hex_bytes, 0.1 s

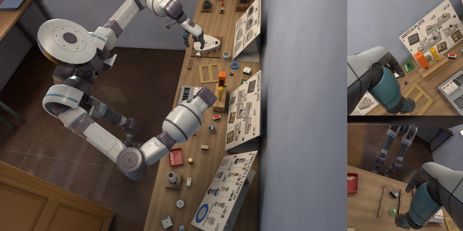R -47 1140 665, 12 99 -1, -86 11 49, 41, tips 21 16 153, 22 100 154, 9 54 93. L 2 989 1069, 0 100 -1, -94 0 33, 41, tips 21 -16 153, 21 -100 154, 9 -54 93. Base. Camera 1335, -11 85 51, 99 13 0

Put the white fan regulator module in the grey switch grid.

96178A7FD8007FC86FA73800800800800800800800800800800800800800800800A70800800800800800800800800800800800800
